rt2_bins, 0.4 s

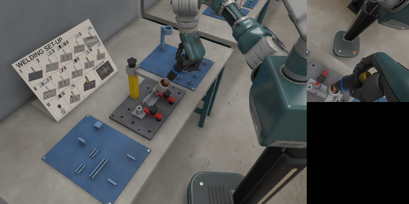R 327 -185 326, 39 -21 -90, -77 45 -44, 29, tips 14 24 124, 24 69 126, 5 68 126, -10 43 56, -22 42 51. Base. Camera 399 471 860, 3 -65 -76, -100 -6 1

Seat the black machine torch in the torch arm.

0 138 124 106 128 128 128 216 129 128 128 128 128 128 128 128 128 128 128 128 128 128 128 128 128 128
